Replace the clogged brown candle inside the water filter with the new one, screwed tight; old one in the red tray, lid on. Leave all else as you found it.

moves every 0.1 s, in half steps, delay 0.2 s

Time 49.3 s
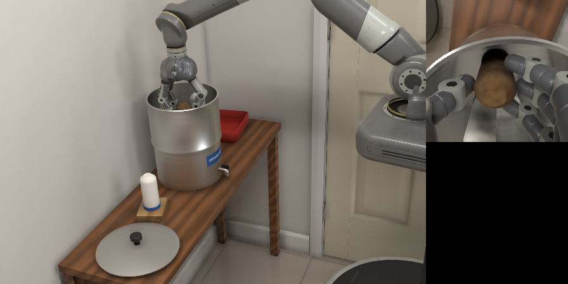C528 R463675642500600499403500523048t500461676i530517678m500533678r470518678e552574616

Ri500494500r500495500
Ri500494500r500495500
Rt500502500i500498499m500498500r500499500
Rt500508498i500497498m500496499r500497498
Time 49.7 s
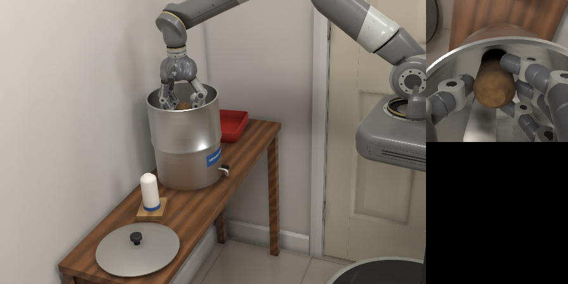C528 R463675642500600499403500523049t500461676i530512679m500533678r470513679e552574616

Rt500513497i500495497m500493498r500495497
Rt500515496i500493497m500493498r500493497
Rt500514497
Rt500509498i500495498m500495499r500495498
R500496500
R500494500
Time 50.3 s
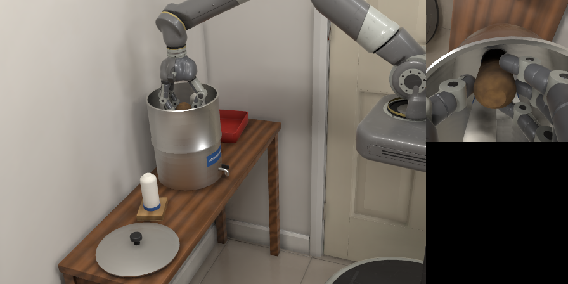C528 R463675642500600499403500523044t500463675i530511678m500531678r470512678e552574616

R500492500
hold
R500494500
R500488500
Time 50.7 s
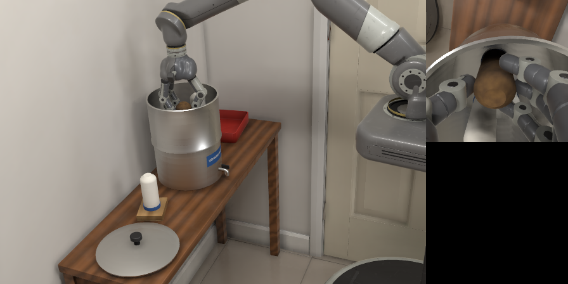C528 R463674642500600499403500523045t500463675i530511678m500531678r470512678e552574616

R502468501t500511498i500494498r500494498
R502444501t500512498m500494499
R500418500t500514497i500493497m500493498r500493497
R499404502
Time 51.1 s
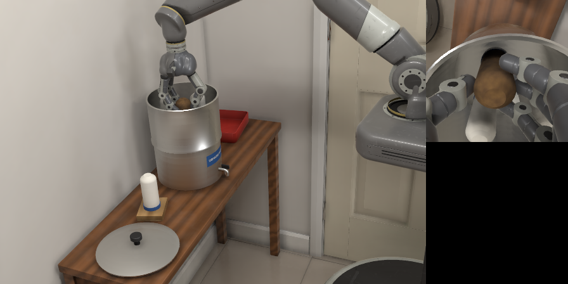C528 R463669642500600499403500523045t500463676i530511678m500531678r470512678e553573615

R503400508t500513497
R511408525502504501500
R520422551505512504500
R530440573507520510500
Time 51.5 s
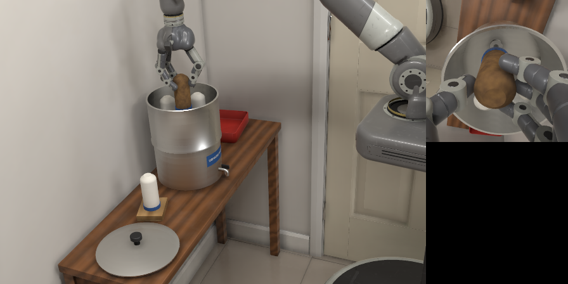C528 R463649643500600500403500523044t500463676i530511678m500531678r470512678e556569613

R533456586508530515500
R536468589509536519500
R536476589510538522500
R536484588510540522500
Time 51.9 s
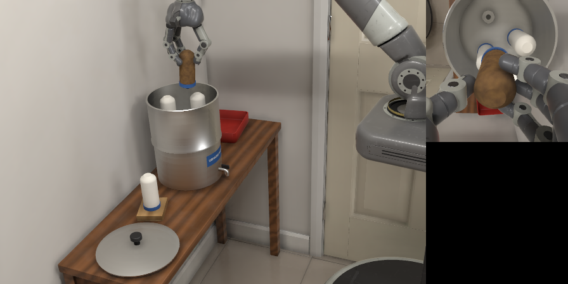C528 R469637660491599506409489541044t500463676i530511678m500531678r470512678e564563615

R535494587509540524500
R533502586509540524500
R536510588511540525500
R536518585510538527500
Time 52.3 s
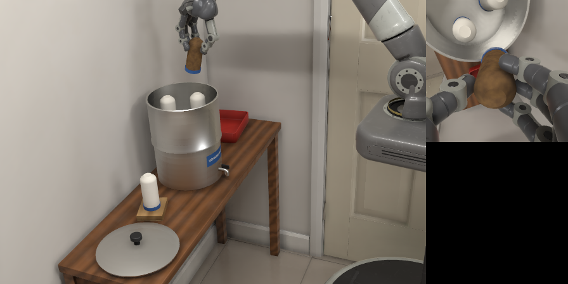C528 R476634680477596517429472564044t500463676i530511678m500531678r470512678e574556616

R535528582507538528500
R531538581507538528500
R529550575506538529500
R528560568505536531500
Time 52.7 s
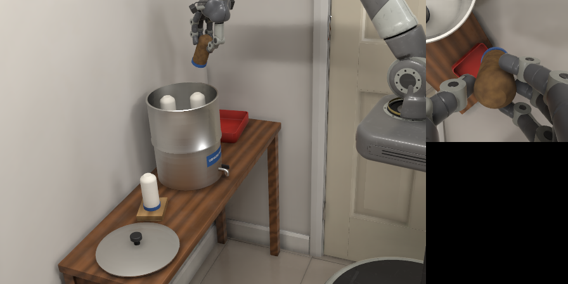C528 R484639699466589531458456580044t500463676i530511678m500531678r470512678e580553617

R526566563505534531500
R526574558505534533500
R521582550504532535500
R518586542503532537500
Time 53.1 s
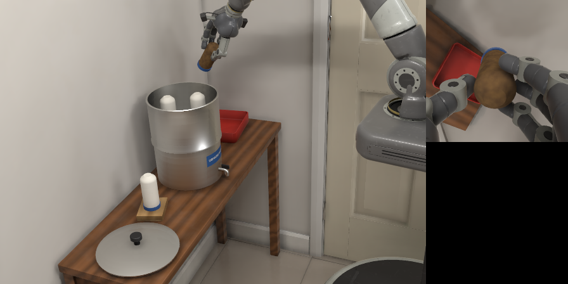C528 R489653715457579544493448585044t500463676i530511678m500531678r470512678e581554620

R516590536502530538500
R513596528500528538500
R513598524499528539500
R508600517499526539500e498570585
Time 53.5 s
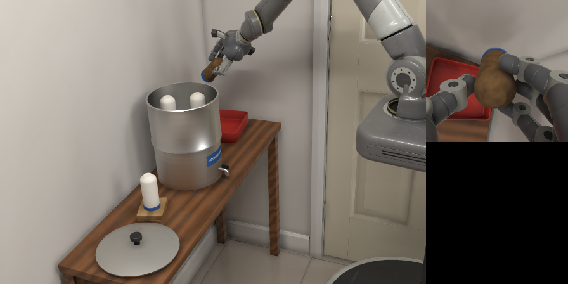C528 R493672725450565556527450582044t500463676i530511678m500531678r470512678e579560630

R506604511499522539500e495582586
R503604508498518537500e495592586
R502600505498512528500e497594578
R501588503500504520500e498586561
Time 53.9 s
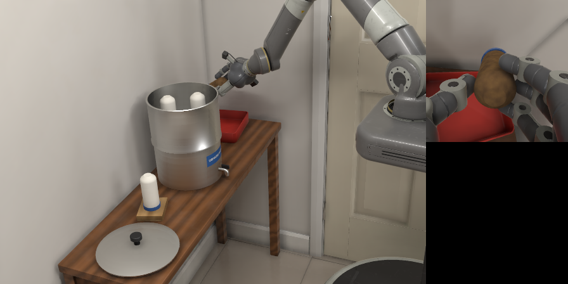C528 R495694729444551566555464575044t500463676i530511678m500531678r470511677e578574648

R501568498499500513500
R499544497498500508500
R499518497
hold
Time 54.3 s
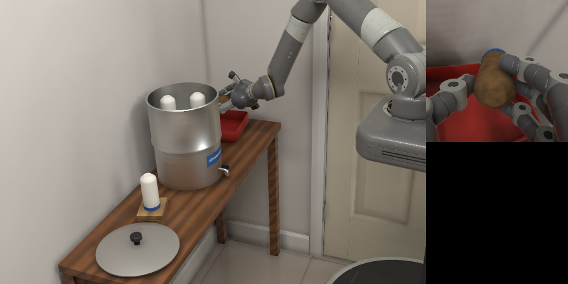C528 R495711730441545567563473573044t500463676i530511678m500531678r470511677e578592661

hold
R500498500
R500504500
R501518498
R503532499
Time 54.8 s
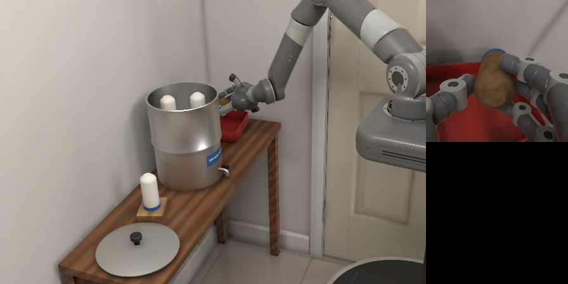C528 R495712730441544567563474573044t500463676i530511678m500531678r470511677e578594662

R503540499
R503540499
R501530498
R500520500
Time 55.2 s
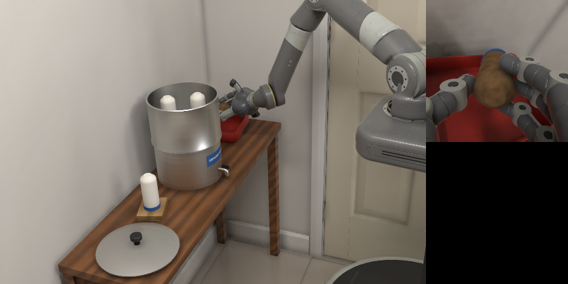C528 R495718730441544567563474573044t500463676i530511678m500531678r470511677e577600664

R500516500
R500512500
hold
R501500498
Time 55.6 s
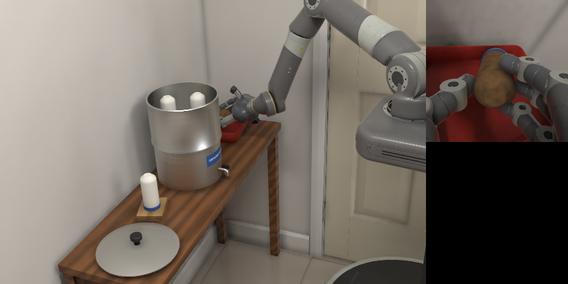C528 R495724730441544567563473573044t500463676i530511678m500531678r470511677e576605666

hold
Ri500494498m500492498r500495498
R500500500t500508498i500497499m500495499r500497499
Rt500501500i500499500m500499500r500499500
Rt500499500i500501500m500501500r500501500
Rt500498500i500503500m500503500r500503500
Rt500497500i500504500m500504500r500504500
Rt500494500i500509500m500506500r500509500
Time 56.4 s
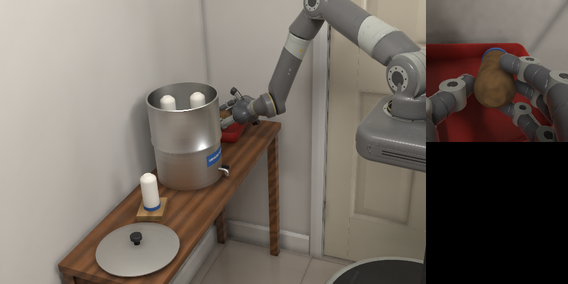C528 R495725729441544567563473573047t500462676i530511678m500532678r470512678e576605666

Rt500489500i500520499m500511500r500526500
Rt500492500i500531498m500510500r500528499
Rt500497500i500525499m500506500r500523499
Rt500503500i500511500m500499500r500508500
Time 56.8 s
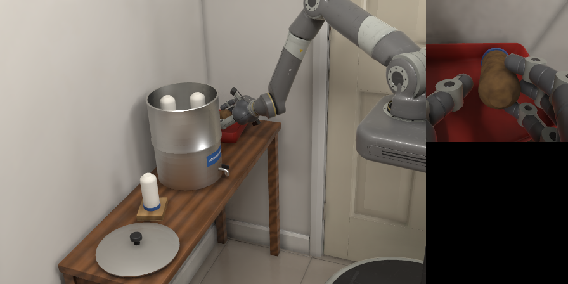C528 R495725729440544567563473573059t500456676i530521678m500539678r470523678e576606666

Rt500505500i500501501m500496500r500500501
Ri500498501r500497501
hold
Ri500499500
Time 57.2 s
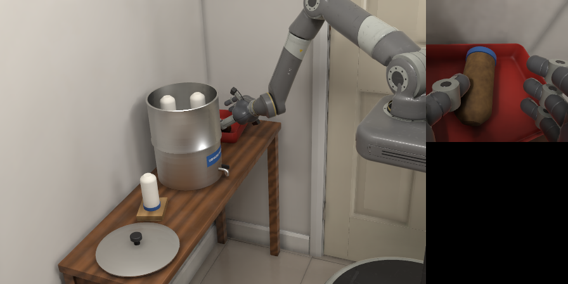C528 R495725729440544567563473573064t500455676i530542677m500543678r470543678e576605666

hold
R500492500
R500472500
R500448500498500499500
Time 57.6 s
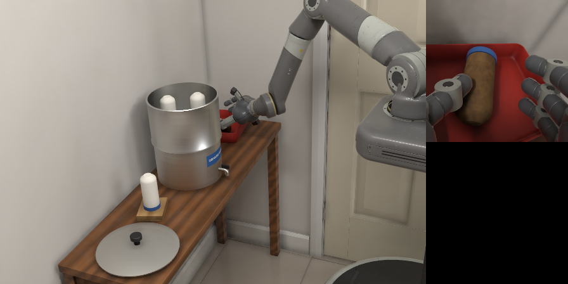C528 R495725729440544567563473573061t500457676i530541678m500541678r470541678e576605666

R499424497495498496500
R495406491490498493500
R492398485488498492500
R488396479490496493500t500499500
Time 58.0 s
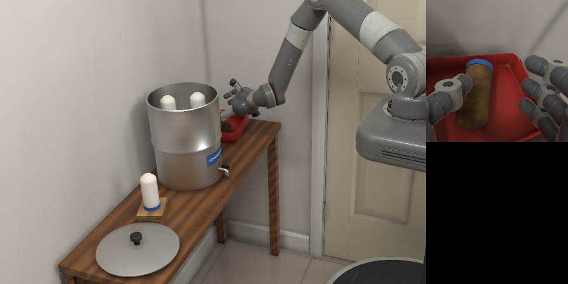C528 R495714729441546566562474574060t500457676i530541678m500541678r470541678e578595663

R485398471491494491500
R479400464492492490500
R476404456493488490500
R473408450495484491500
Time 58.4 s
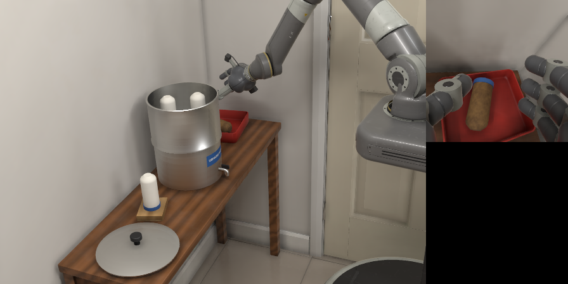C528 R493692724442554561559476577061t500457676i530541678m500541678r470541678e582575651

R472416443498482490500
R468420436500480491500m500501500r500501500
R464426430500480491500
R465432429500480491500
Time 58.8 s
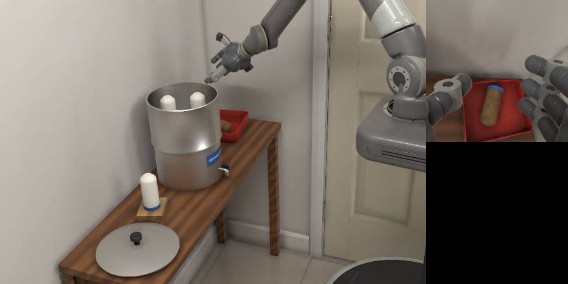C528 R488672713439560553548475584061t500457676i530541678m500541678r470541678e586561636

R461438422501480494500
R458444419501480494500
R459452417502480492500
R456458414502480492500t500499500i500501500
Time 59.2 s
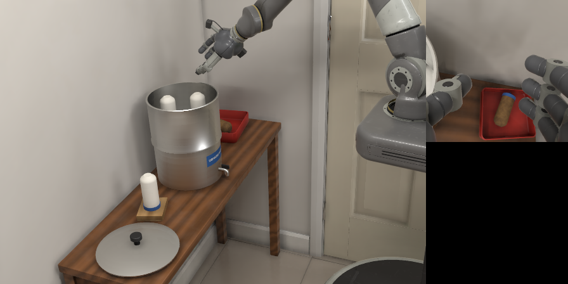C528 R480657697436563544533472590062t500457676i530541678m500541678r470541678e589552624

R455464411502480492500
R455470411501480489500
R454478408499480484500
R453484407498478481500
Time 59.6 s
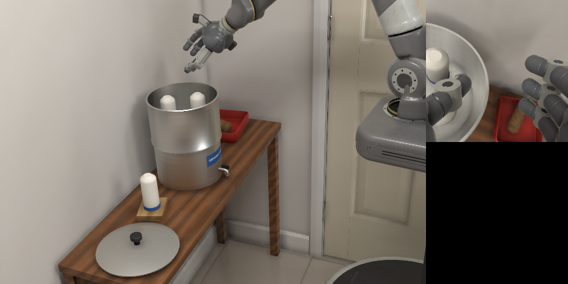C528 R470647677434566535517469593062t500456676i530541678m500541678r470541678e589548613

R452492405499478479500e473504478
R453500407498480477500m500501500r500501500e466510484
R453506407498480477500
R453516407498480477500
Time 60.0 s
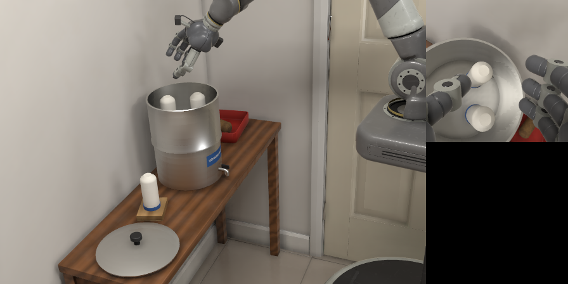C528 R460644656438575524498468595062t500456676i530542678m500541678r470541678e584548605

R454524410498480475500
R455534413498478475500t500499500i500501500m500501500r500501500
R456544415498478477500
R458552419498478477500
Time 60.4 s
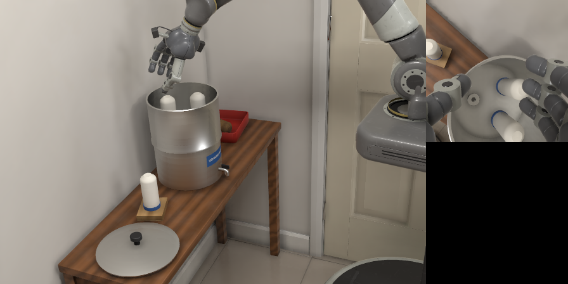C528 R450647635451586514478472593063t500456676i530542678m500542678r470542678e573553602

R460562424498478475500
R465574433500478476500
R469584444499478478500
R474588451499478478500t500499500i500501500
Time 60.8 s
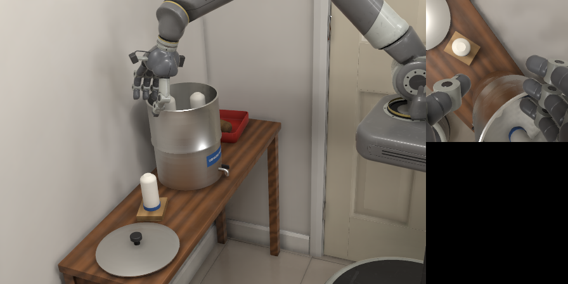C528 R441659617467594506457479588064t500455676i530542678m500543678r470543678e558564600

R479594459499478478500
R481598469499478478500
R485598480499478478500
R492590488498480481500
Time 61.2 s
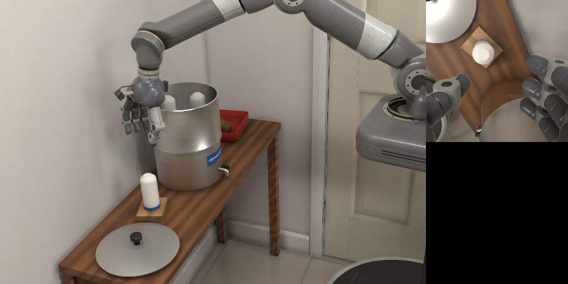C528 R436679606484599502440489579064t500455676i530543678m500543678r470543678e541582598

R496568494500486487500
R499540497500492491500
R500516500
R501504503500498500500
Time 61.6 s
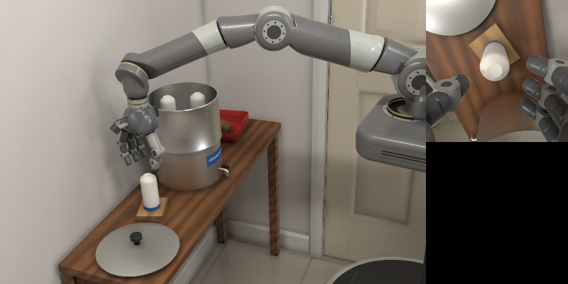C528 R434698603499600500428499570065t500455676i530543678m500543678r470543678e530604597

hold
hold
R500516500
R504534502t500501500
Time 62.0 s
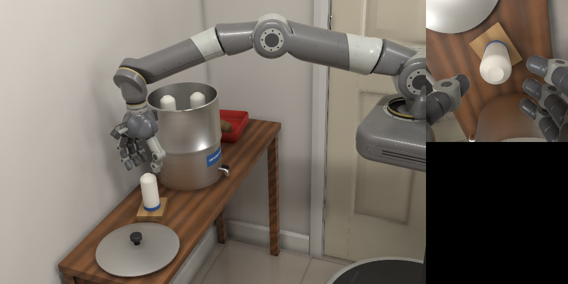C528 R434700602501600500427501568065t500455676i530543678m500543678r470543678e529607597

R504544502t500504500i500498500m500498500r500498500
R502544501t500502500
R500540500t500504500m500498500r500498500
R500534500t500501500
